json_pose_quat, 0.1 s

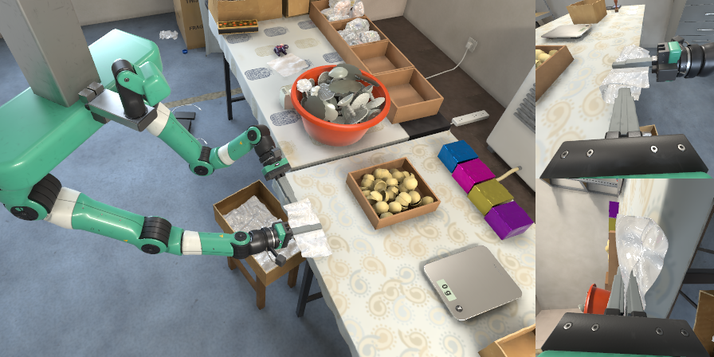R 598 192 758, 68 72 -14, -9 -10 -99, 2. L 501 231 777, 76 -46 -45, -51 -86 1, 0. Base. Camera 739 -449 1768, -28 57 -77, 89 46 2
{"right": {"position": [0.598, 0.192, 0.758], "rotation": [0.610, -0.702, 0.277, -0.241], "gripper": 0.002}, "left": {"position": [0.501, 0.231, 0.777], "rotation": [0.141, 0.822, -0.225, 0.503], "gripper": 0.000}, "base": [0.000, 0.000, 0.000]}

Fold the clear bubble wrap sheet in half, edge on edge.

{"right": {"position": [0.598, 0.192, 0.759], "rotation": [0.611, -0.701, 0.276, -0.242], "gripper": 0.001}, "left": {"position": [0.527, 0.213, 0.764], "rotation": [0.142, 0.817, -0.225, 0.511]}}
